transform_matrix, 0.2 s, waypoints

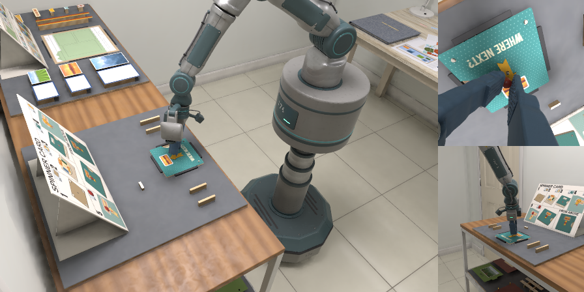R 649 48 48, 21 21 -96, 55 78 29, 12. Base. Camera 940 913 933, -35 -64 -68, -91 41 7
matrix: -0.809 0.549 0.210 0.649 0.585 0.784 0.208 0.048 -0.050 0.291 -0.955 0.048; gripper: 0.012
base: 0.000 0.000 0.000

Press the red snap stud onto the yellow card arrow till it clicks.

matrix: -0.834 0.519 0.187 0.644 0.551 0.786 0.281 0.056 -0.001 0.337 -0.941 0.046; gripper: 0.007
